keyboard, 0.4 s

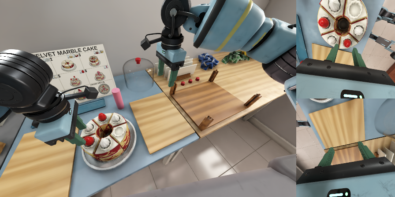R 73 236 345, -1 100 -1, -39 0 92, 75. L -210 301 134, 0 100 0, 36 0 -93, 44. Base. Camera 462, 0 72 69, 100 0 0

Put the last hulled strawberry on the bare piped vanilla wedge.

L> a70 f3 w32
